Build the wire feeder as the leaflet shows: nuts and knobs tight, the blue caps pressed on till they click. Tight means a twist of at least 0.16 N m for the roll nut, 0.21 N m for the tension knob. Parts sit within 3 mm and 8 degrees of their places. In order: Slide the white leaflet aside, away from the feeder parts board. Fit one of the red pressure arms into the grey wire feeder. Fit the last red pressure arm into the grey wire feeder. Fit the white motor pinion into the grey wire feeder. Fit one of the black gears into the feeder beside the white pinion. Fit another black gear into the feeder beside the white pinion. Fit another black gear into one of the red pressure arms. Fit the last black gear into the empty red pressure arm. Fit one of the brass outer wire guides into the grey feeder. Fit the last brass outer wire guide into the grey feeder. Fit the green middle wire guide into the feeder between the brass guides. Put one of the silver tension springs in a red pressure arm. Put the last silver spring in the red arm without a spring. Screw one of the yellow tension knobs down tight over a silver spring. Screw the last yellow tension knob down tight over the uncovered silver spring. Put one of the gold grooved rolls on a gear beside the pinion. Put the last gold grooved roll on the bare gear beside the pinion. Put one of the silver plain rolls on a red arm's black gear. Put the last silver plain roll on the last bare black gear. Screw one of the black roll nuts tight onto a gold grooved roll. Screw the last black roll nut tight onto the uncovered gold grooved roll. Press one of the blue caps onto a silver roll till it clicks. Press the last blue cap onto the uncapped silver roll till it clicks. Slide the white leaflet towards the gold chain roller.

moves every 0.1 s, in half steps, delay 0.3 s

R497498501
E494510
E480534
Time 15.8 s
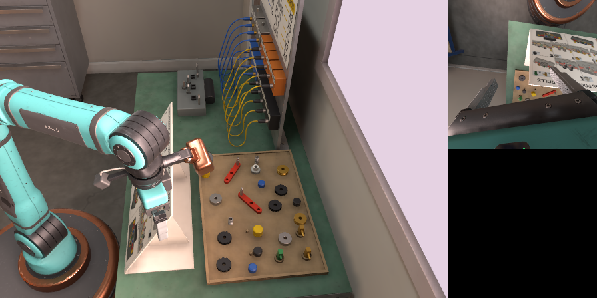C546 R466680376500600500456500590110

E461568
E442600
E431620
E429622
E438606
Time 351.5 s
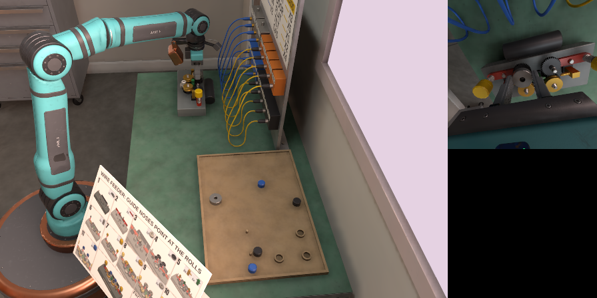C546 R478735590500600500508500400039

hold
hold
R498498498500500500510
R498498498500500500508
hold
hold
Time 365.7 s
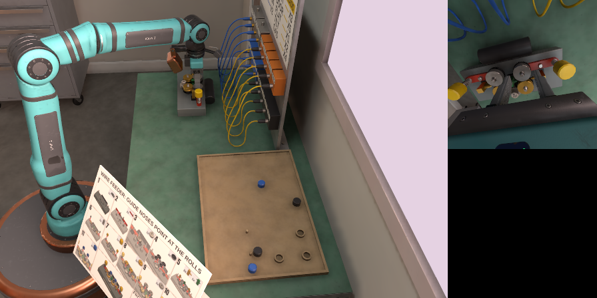C546 R479730573501600500508500400047

R494492371500522500500
R497502362500530500500
R502506362500534500500
R507508361498536500500
R514510364498536500500
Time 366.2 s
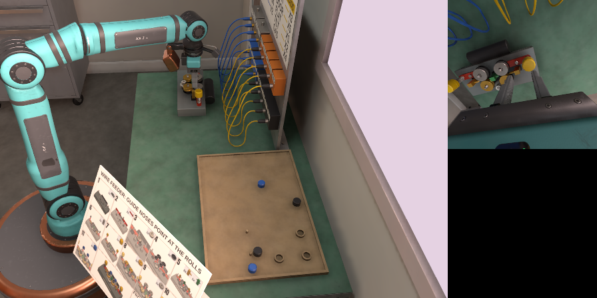C546 R478721556500600500500500400038

R521508363498536500500
R526510365498536500500
R534508366498536501500
R541508368497536499500
R548510371497536499500
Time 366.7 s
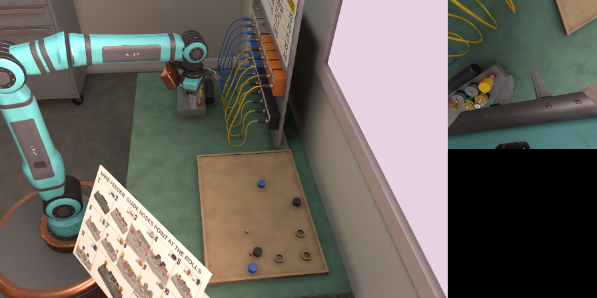C546 R480723526500600501474501404038

R557510375497536499500
R565510378499536498500
R572510382499536498500
R577510385499536498500
R585510393497536500500
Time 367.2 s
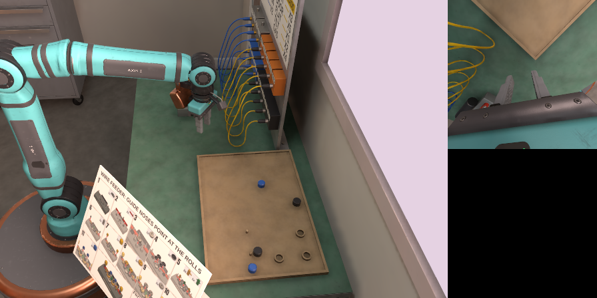C546 R489726497500600501449500414038

R592510398497536500500
R597510405497536500500
R602508409499536499500
R606508414498534499500
R610508420498534499500
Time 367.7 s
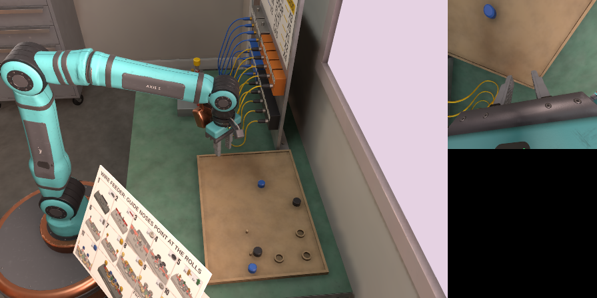C546 R507728473500600501427500431038

R615508426500536500500
R617508433500536500500
R620510437498534499500
R619510442498532499500
R614514451499526497500
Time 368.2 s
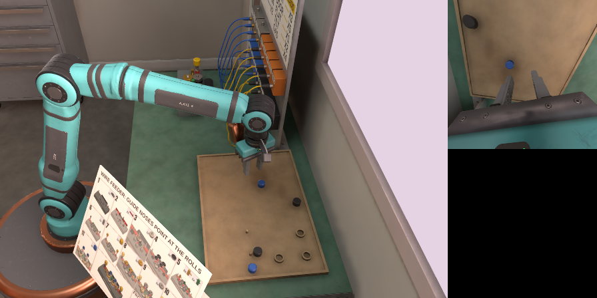C546 R530730454500600500412500453038

R601522458499518497500
R578528469499510498500
R550532482
R527526492
hold
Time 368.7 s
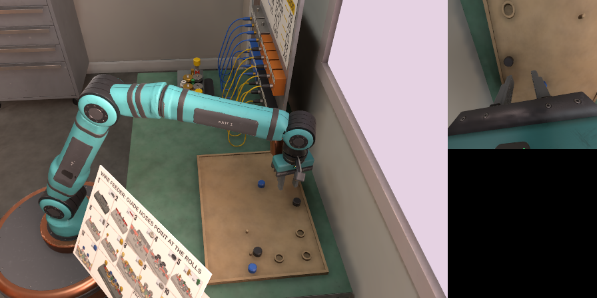C546 R556734441500600500403500474038

hold
hold
hold
hold
hold
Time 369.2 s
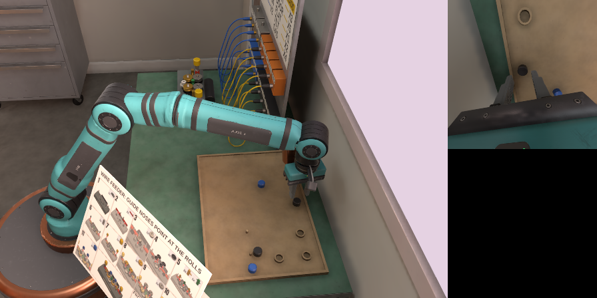C546 R564739439500600500403500476038

R495496503
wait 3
R500514500
R500530502
R500542502
R498542501
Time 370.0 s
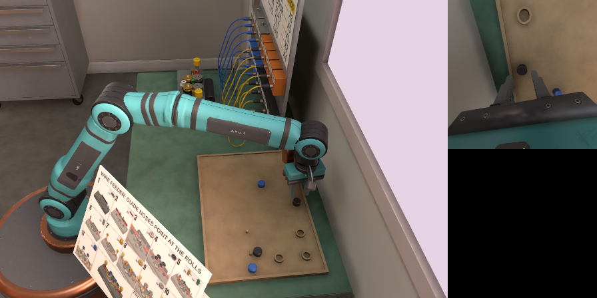C546 R563739439500600500403500476038

R496534501
R498524500
R498512501
hold
R498498501
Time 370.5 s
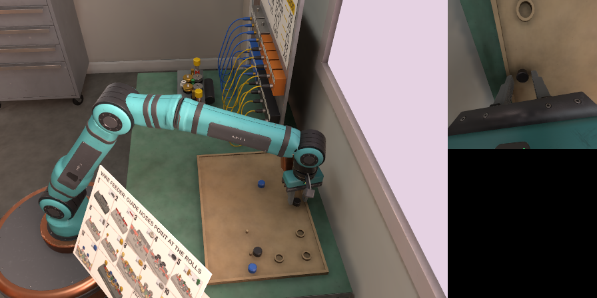C546 R563748439500600500403500476038

hold
R498498500500500500462
hold
hold
R498496501
hold
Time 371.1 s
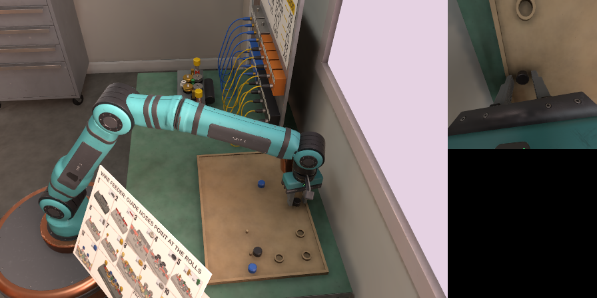C546 R564749439500600500403500476030

hold
R496478501
R491460502
R467444510500498500500
R437442520500494500500
R405450532500486500500
R386460541500478500500
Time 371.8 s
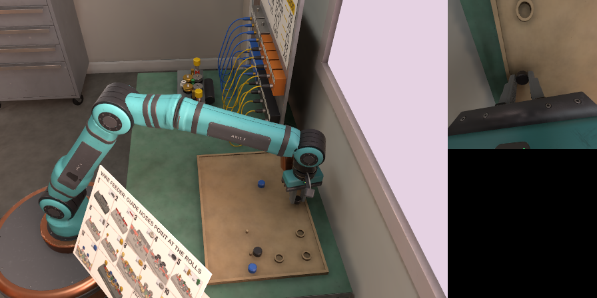C546 R563746439500600500403500476025

R378474548500470500500
R375480554500464500500
R377482558502460501500
R379480564502458501500
R382480569501458503500
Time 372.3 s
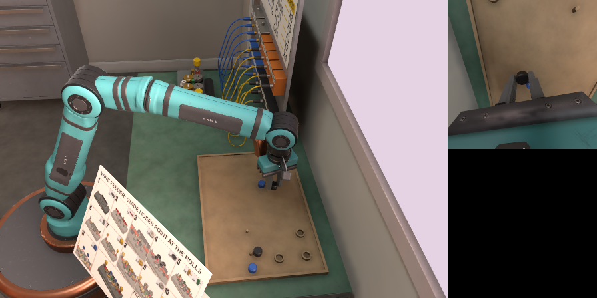C546 R542737447501600500408500462025

R384480574499458502500
R388480578500458500500
R392478583500458500500
R397478588501460501500
R401478594501460501500
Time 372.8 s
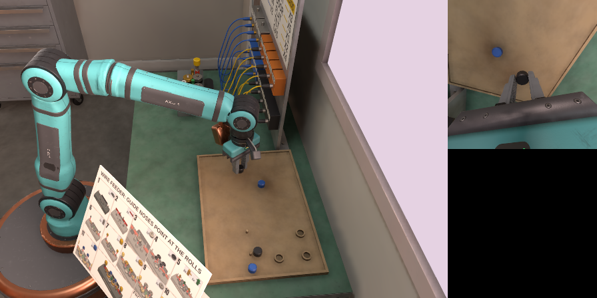C546 R516734462500600500424500435025

R407480601501458502500
R413480604500458500500
R420480609500458500500
R425478612501458502500
R432478618501458502500
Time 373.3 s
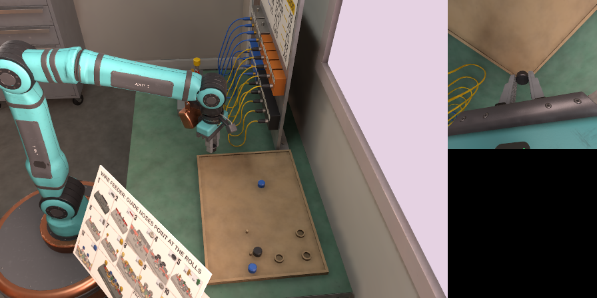C546 R494730482501600500449500414025

R439478623503460501500
R446480625502460499500
R452480626502458501500
R460480630502458502500
R466480631502458502500
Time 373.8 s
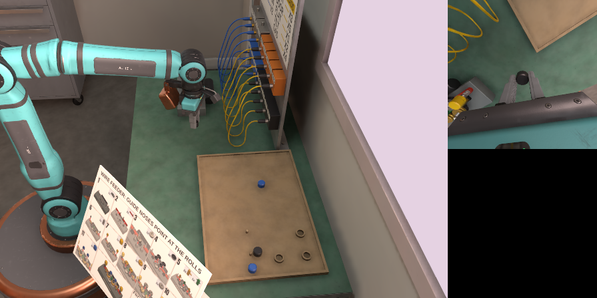C546 R479726507500600499478500402025

R474480634502458500500
R477480634502458500500
R483480635502460500500
R488482636500460500500
R493488635500466500500
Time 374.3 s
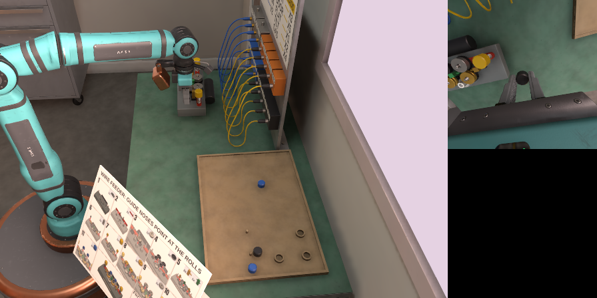C546 R471722536500600500510500401025

R497494629502472501500
R500512609502484501500
R503526584502492501500
R502538550
R502536522
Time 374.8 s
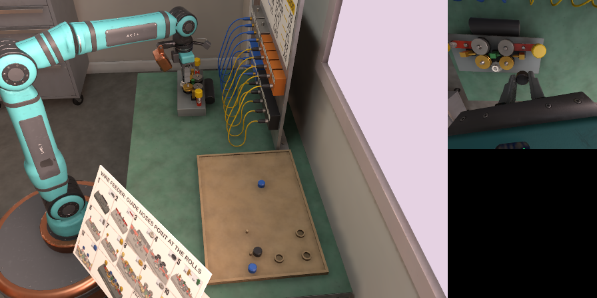C546 R469720564500600499536499407025

R500524504
hold
hold
hold
hold
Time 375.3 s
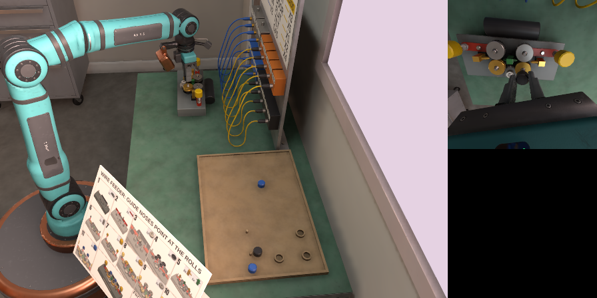C546 R469727573500600500538500407025

R498498499
R499498497
R499500497
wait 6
R499504497
R499512497
R499516497
R499516497
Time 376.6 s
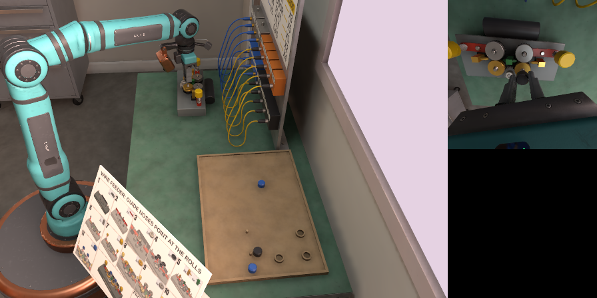C546 R469727573500600500538500407025

R499514497
R499512497
hold
hold
R499500497
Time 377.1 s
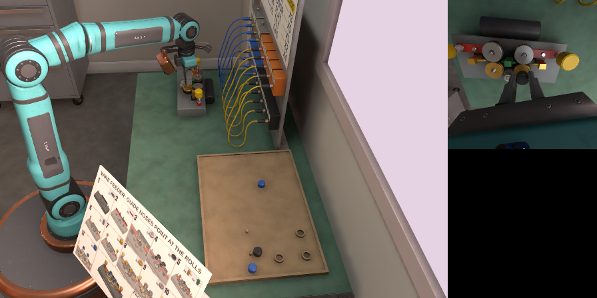C546 R469731573500600500538500407025

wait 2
R499500497500544500500
R499500497500590500500
R499500497500626500500
R498500498500634500500
R498500498500636500500
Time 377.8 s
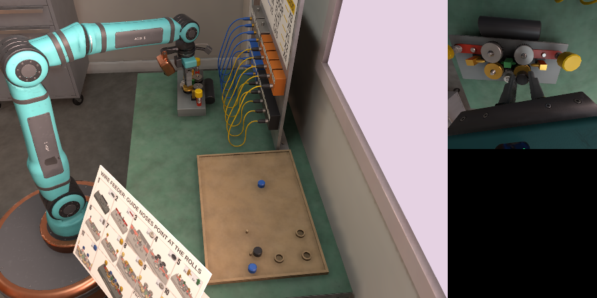C546 R469731573500600500533500406025

R500500498502636500500
R499500498502636499500
R499500498502636499500
R500500497500636500500
R499500497500636500500
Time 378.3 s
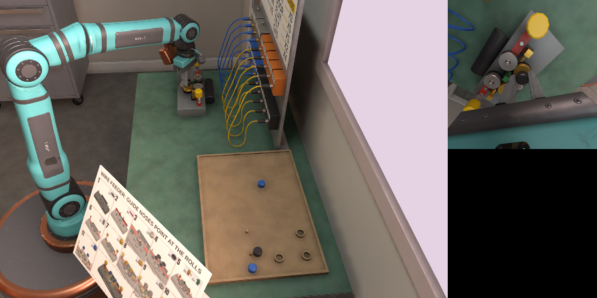C546 R469731573500600500439500421025

R499500498500636500500
R498500498500636498500
R500500498500636498500
R499500498500636500500
R499500498500636500500
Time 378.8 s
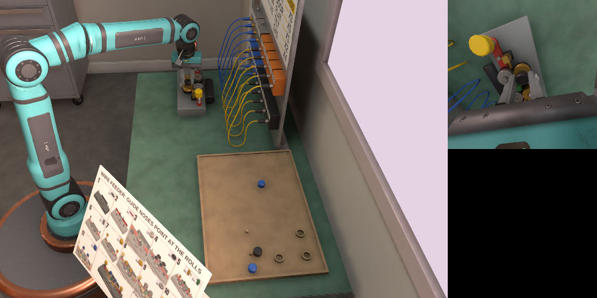C546 R469731573500600500401500511025

R499500499500636500500
R500500497500636500500
R499500497500636500500
R498500498500636500500
R498500498500638500500
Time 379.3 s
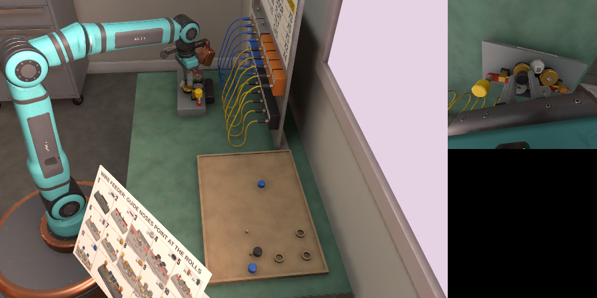C546 R469731573500600500459500591025

R500498498500638500500
R499498498500636500500
R499498498500636500500
R499498499500630500500
R499498497500608500500
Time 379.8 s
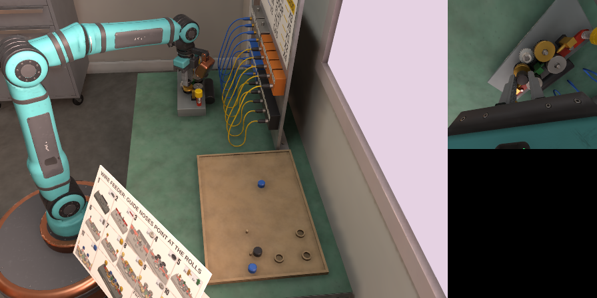C546 R469732573500600500558500582025

R499498497500580500500
R498498498500546500500
hold
hold
hold
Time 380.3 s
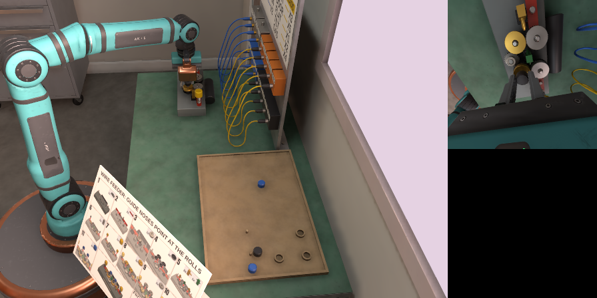C546 R469732573500600500600500506025

hold
R498498498500500500510
R498498498500500500508
hold
R500498498
R500498498500476500500
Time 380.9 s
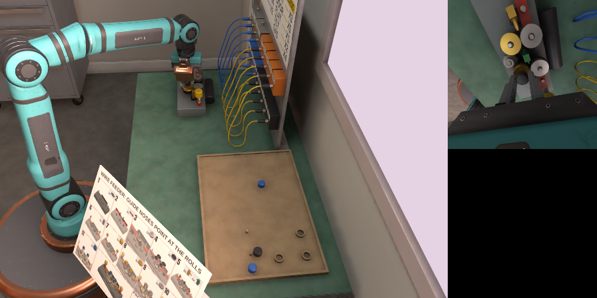C546 R469732573500600500600500497033

R500498498500434500500
R498498498500398500500
R498498500500378500500
R498498499500374500500
R498498499500372500500
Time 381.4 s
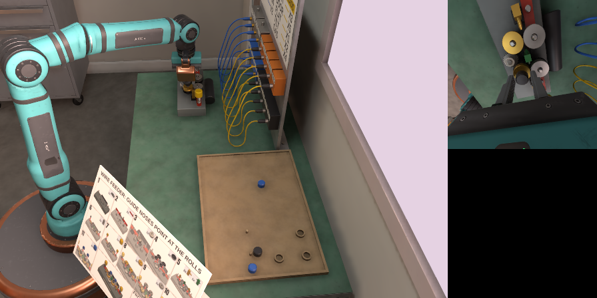C546 R469732573500600500599500511033

R498498499501372498500
R499496498502372499500
R499496498502372499500
R499496498500374500500
R498498498500374500500
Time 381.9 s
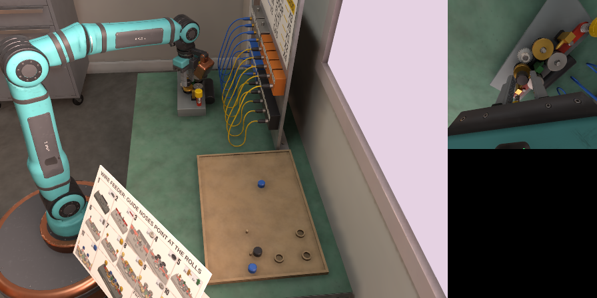C546 R469732573500600500549500587033

R498498498500372500500
R499498498500372500500
R499498497500372500500
R498498499500374500500
R499498498500372500500
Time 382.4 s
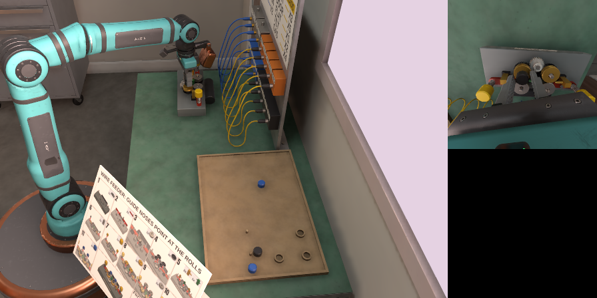C546 R469732573500600500455500589033

R499498498500372500500
R499498498500372500500
R498498498500374500500
R498496500500374500500
R498496499500372500500
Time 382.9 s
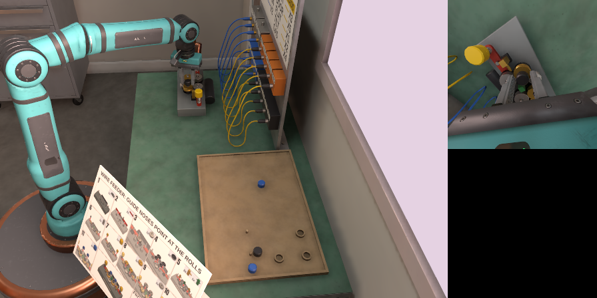C546 R469732573500600500401500512033

R500498500500372500500
R500498497499386502500
R499498498498410501500
R499496498500442500500
hold
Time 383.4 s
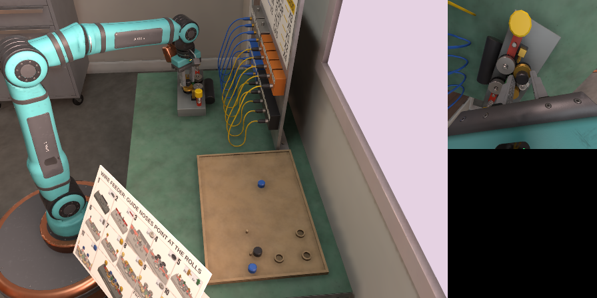C546 R469732573501600500435501424033

R499496498500490500500
hold
hold
hold
R498498499500500500467
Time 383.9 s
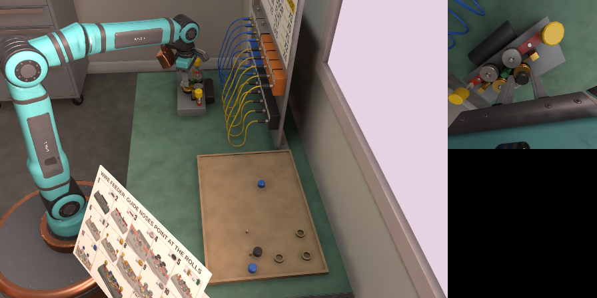C546 R469732573500600500473500404033

hold
hold
hold
R498498499500526500500
R498498499500570500500
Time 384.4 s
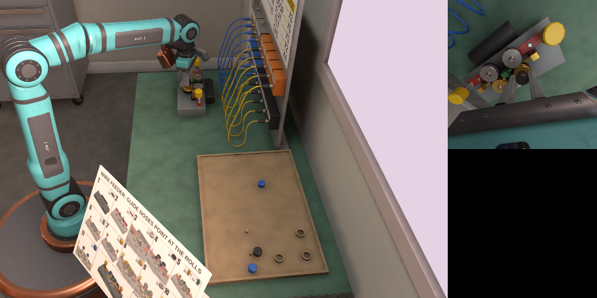C546 R469732573500600500474500404025

R499498498502610499500
R499498498502628499500
R499498498502632499500
R499498499501634499500
R498498499501634498500
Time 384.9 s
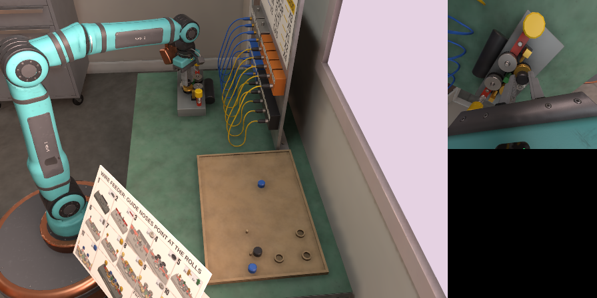C546 R469732573500600500435500424025

R499498497500636500500
R498498498500636500500
R500498498500636498500
R499498498499634498500
R499498498500634500500
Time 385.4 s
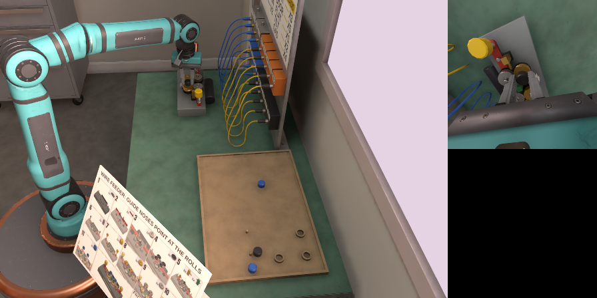C546 R469732573500600500401500517025

R499498498502634499500
R500498497501634498500
R501498498500634500500
R501498498500634500500
R500498498500636500500
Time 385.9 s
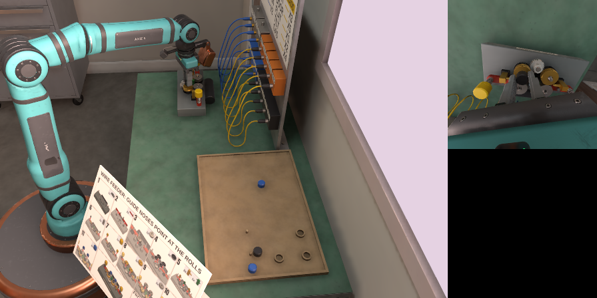C546 R469732573500600500464500593025

R500498498500636500500
R499498498500636500500
R501498497500634500500
R500496497500634500500
R499496497500634500500
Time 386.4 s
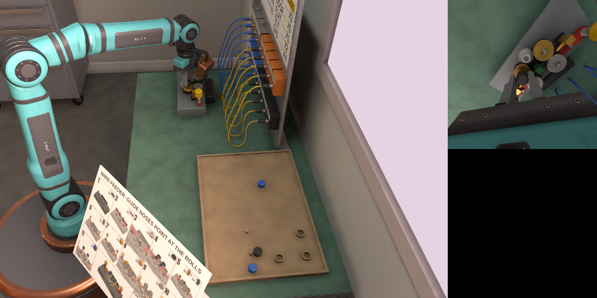C546 R469732573500600501562500579025

R500496496500634500500
R499496496500634500500
R500496496500620500500
R499496496500596500500
R498496496500562500500
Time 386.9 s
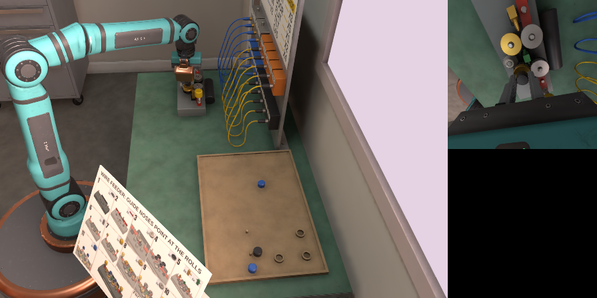C546 R469732573500600501599500487025

R498496497500532500500
hold
hold
hold
R499496496500498500510
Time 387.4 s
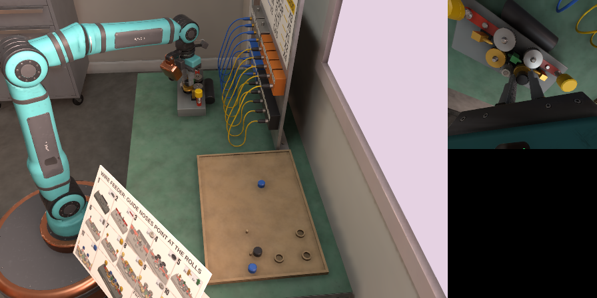C546 R469732573501600500577500436025

R499496496498498501508
hold
hold
R497498500501492502500
R497498500500454500500
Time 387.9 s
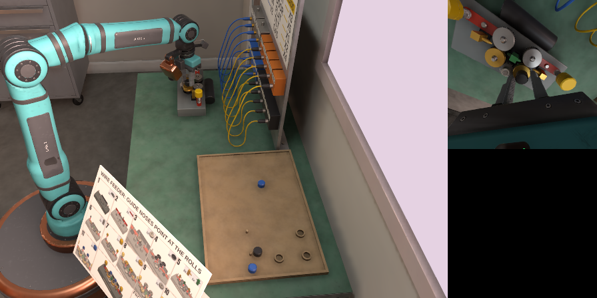C546 R469731572501600500577499436033

R499498498500410500500
R499498498500378500500
R499498498500368500500
R498498499500366500500
R498498500500366500500
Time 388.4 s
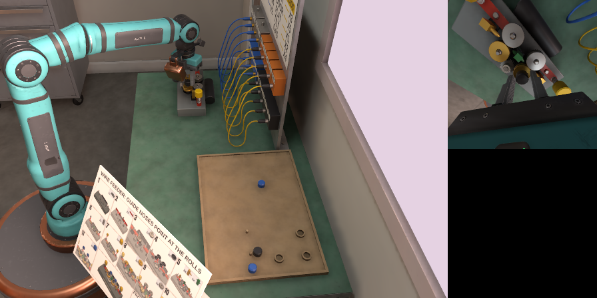C546 R469732573500600500594500465033

R498498500500366500500
R498498499501366498500
R499496497501364498500
R499496499501364499500
R499496498500366500500
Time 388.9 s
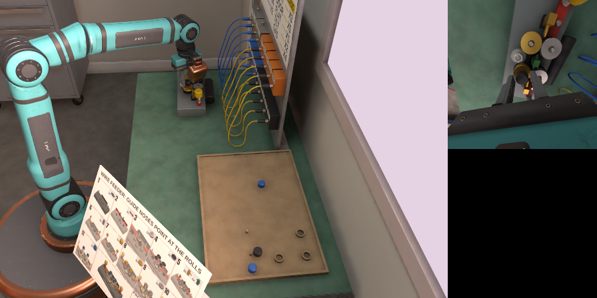C546 R469732573500600500579500562033

R499498498500366500500
R500498498500366500500
R498498498500366500500
R499498498500366500500
R498498499500364500500
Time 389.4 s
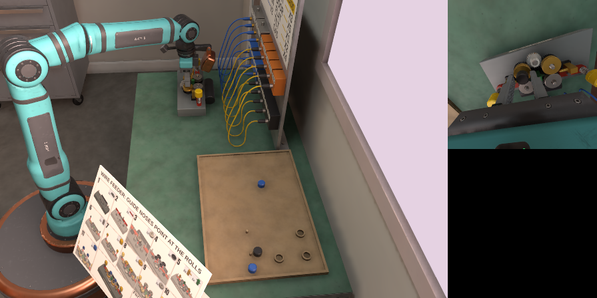C546 R469732573500600500487500599033

R498498499500364500500
R499498498500366500500
R499498498500366500500
R499496498500366500500
R500496498500366500500
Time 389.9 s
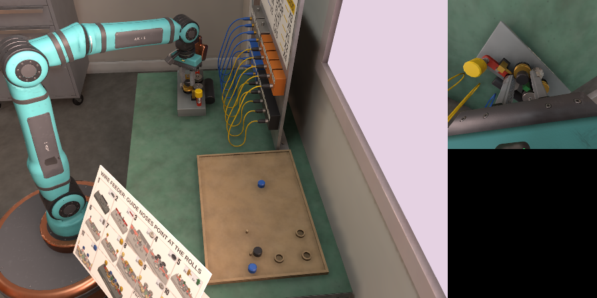C546 R469732573500600500408501539033

R498498498500366500500
R499498497499364502500
R498498499499368502500
R500498500500392500500
R499498498500422500500
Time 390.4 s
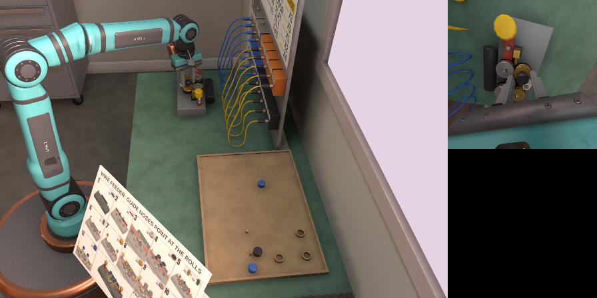C546 R469732573501600500419501441033

R499498498500456500500
hold
hold
R498500499
R498498499500500500467
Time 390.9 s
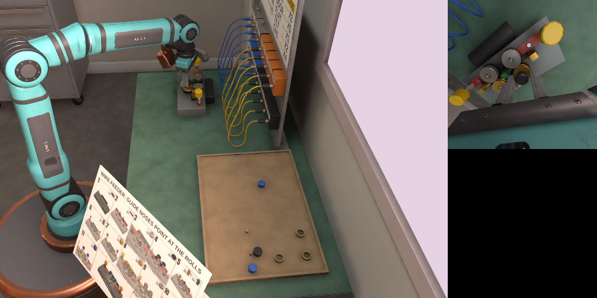C546 R469732573500600500473500404033

hold
hold
hold
R498498499500508500500
R498498499500546500500
